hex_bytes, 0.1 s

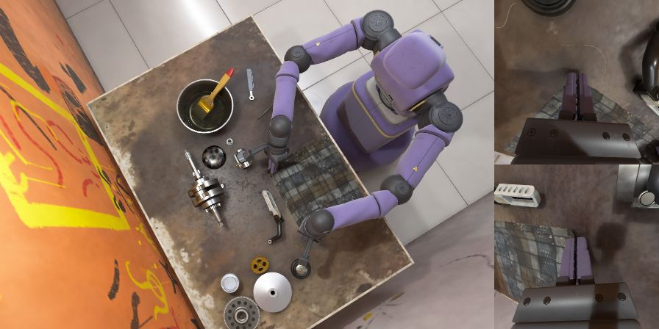R 67 1166 202, -9 84 -54, -53 41 74, 2. L 166 1161 -11, -12 97 -22, -87 0 50, 2. Camera 1185, -1 98 18, 100 1 0

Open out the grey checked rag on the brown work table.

800800800800800800BCF800800800800800800BCA
